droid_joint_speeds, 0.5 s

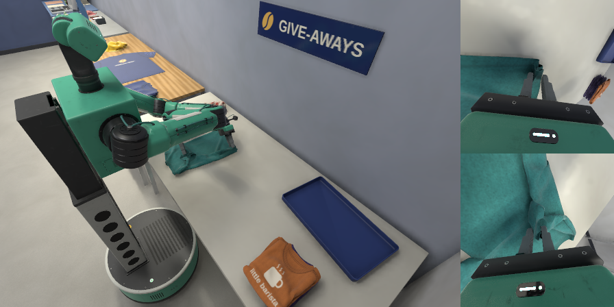R joints 76 -12 -116 87 -93 100 -52, 367 69 42, -4 -56 -83, -40 -75 53, 18. L joints 46 14 -57 75 72 -69 38, 622 -45 38, -4 -59 -81, -5 -80 59, 19. Torso joints 708. Base. Camera 3 -874 950, 43 59 -69, 80 -59 0

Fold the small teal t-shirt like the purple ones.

[-0.01, -0.04, 0.01, -0.05, 0.00, 0.00, -0.01, 0.83, -0.01, 0.05, 0.02, 0.03, 0.02, -0.01, -0.03, 0.83, 0.000, 0.000, 0.000, 0.000]
